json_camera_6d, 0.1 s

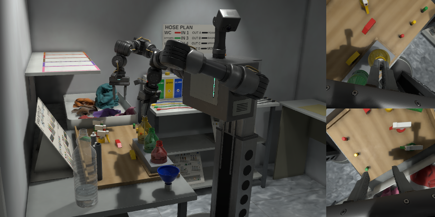R -252 -63 1849, -2 98 18, -100 -2 1, 50. L -91 18 1602, -24 85 47, 68 -20 71, 8. Base. Camera 695, 2 -96 -29
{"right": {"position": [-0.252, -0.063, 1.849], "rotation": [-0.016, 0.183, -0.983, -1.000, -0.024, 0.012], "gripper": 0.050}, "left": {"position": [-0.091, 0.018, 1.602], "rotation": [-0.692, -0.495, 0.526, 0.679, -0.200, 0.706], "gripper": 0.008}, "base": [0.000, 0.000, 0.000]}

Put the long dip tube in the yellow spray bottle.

{"right": {"position": [-0.252, -0.063, 1.849], "rotation": [-0.016, 0.183, -0.983, -1.000, -0.024, 0.012], "gripper": 0.050}, "left": {"position": [-0.091, 0.021, 1.603], "rotation": [-0.692, -0.495, 0.526, 0.679, -0.200, 0.706], "gripper": 0.005}, "base": [0.000, 0.000, 0.000]}
